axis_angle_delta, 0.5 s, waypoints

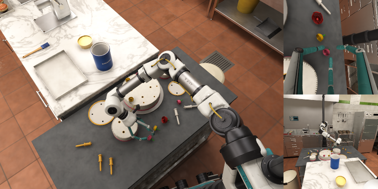R 269 -407 61, -54 41 -73, 22 91 35, 49, tips 0 -32 199, 26 15 199, -26 15 199. Base. Camera 398 22 1258, -12 -50 -86, -96 28 -3

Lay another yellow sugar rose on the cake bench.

position: 2.6 -14.0 8.1; rotation: -0.30 -0.76 0.58 33.1; gripper: 6.3; thumb: 0.0 -0.7 0.0; index: 0.7 0.4 0.0; middle: -0.7 0.4 0.0
base: 0.0 0.0 0.0
